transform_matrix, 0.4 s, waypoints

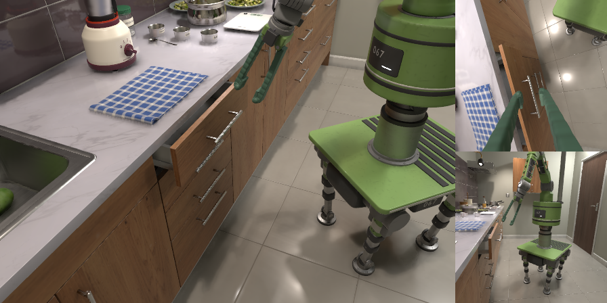R 660 -25 920, 26 -31 -91, -55 73 -41, 48. Camera 1032 887 1440, -24 -75 -61, -94 33 -4
matrix: -0.792 -0.550 0.265 0.660 -0.610 0.728 -0.313 -0.025 -0.020 -0.409 -0.912 0.920; gripper: 0.048

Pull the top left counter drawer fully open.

matrix: -0.706 -0.613 0.353 0.710 -0.708 0.614 -0.350 -0.015 -0.002 -0.497 -0.868 0.843; gripper: 0.041
